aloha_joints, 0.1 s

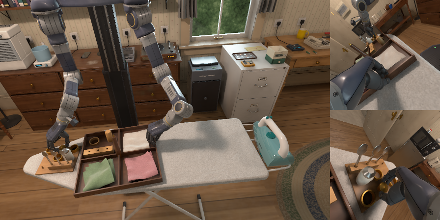R joints -18 4 4 88 -35 -80 72, 452 -220 918, 0 0 -100, 57 -82 0, 27, tips 15 28 124, 24 69 125, 6 70 125, -10 41 57, -21 40 52. L joints 41 28 -32 57 58 -95 -107, 446 233 906, 0 -14 -99, 1 99 -14, 1, tips 16 -40 124, 21 -55 126, 4 -55 126, -13 -54 122, -28 -51 108. Torso joints 771. Base. Camera 1123 263 1649, -77 3 -64, 8 100 -5
[0.719, 0.490, -0.552, 1.002, 1.004, -1.652, -1.860, 0.01, 0.016, -0.040, 0.124, 0.021, -0.055, 0.126, 0.004, -0.055, 0.126, -0.013, -0.054, 0.122, -0.028, -0.051, 0.108, -0.323, 0.077, 0.077, 1.543, -0.616, -1.395, 1.253, 0.28, 0.015, 0.028, 0.124, 0.024, 0.069, 0.125, 0.006, 0.070, 0.125, -0.010, 0.041, 0.057, -0.021, 0.040, 0.052, 0.771, 0.000, 0.000, 0.000]

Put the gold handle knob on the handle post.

[0.719, 0.491, -0.552, 1.000, 1.005, -1.653, -1.861, 0.00, 0.015, -0.060, 0.116, 0.020, -0.040, 0.120, 0.004, -0.051, 0.124, -0.013, -0.053, 0.122, -0.027, -0.051, 0.108, -0.323, 0.078, 0.077, 1.543, -0.616, -1.396, 1.252, 0.12, 0.016, 0.047, 0.118, 0.023, 0.060, 0.122, 0.006, 0.059, 0.121, -0.010, 0.042, 0.057, -0.021, 0.041, 0.051, 0.771, 0.000, 0.000, 0.000]
